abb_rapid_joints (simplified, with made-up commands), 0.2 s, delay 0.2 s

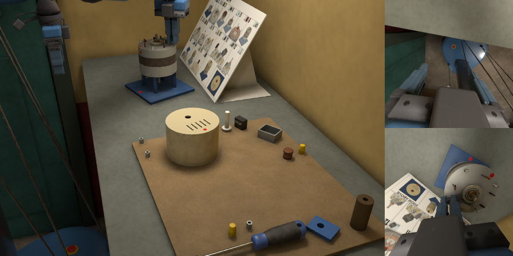R joints -43 42 54 0 -96 167, 510 191 1026, 0 0 -100, -84 55 0, 9. L joints -3 -47 140 0 -94 3, 161 211 977, 0 0 -100, 0 -100 0, 94. Torso joints 830. Base. Camera 246 -959 1406, 23 83 -51, 96 -28 -1
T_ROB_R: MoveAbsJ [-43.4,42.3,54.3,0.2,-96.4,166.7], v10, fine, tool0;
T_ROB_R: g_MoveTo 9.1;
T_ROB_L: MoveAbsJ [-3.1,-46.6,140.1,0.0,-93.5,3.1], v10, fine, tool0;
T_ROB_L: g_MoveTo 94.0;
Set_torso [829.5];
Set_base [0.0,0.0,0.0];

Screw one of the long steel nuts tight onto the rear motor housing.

T_ROB_R: MoveAbsJ [-43.3,42.3,54.3,0.3,-96.3,166.6], v10, fine, tool0;
T_ROB_R: g_MoveTo 24.1;
Set_base [0.0,0.1,0.0];
